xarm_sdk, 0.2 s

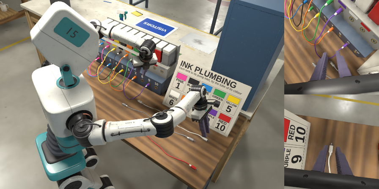R 633 -373 57, 14 -35 -93, -93 -36 0, 25. L 493 76 189, 7 37 -93, 98 -20 0, 26. Base. Camera -88 -870 1071, 39 62 -69, 86 -51 3
right.set_servo_cartesian([632.8, -372.7, 56.7, -180.0, -22.2, -68.9])
right.set_gripper_position(163)
left.set_servo_cartesian([492.7, 75.8, 189.0, -179.8, -21.9, 78.3])
left.set_gripper_position(172)
base.move(0.0, 0.0, 0.0)

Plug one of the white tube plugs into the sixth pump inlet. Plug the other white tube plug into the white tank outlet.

right.set_servo_cartesian([632.8, -372.8, 56.8, -180.0, -22.2, -68.9])
left.set_servo_cartesian([487.8, 60.0, 176.5, -179.9, -21.9, 85.8])
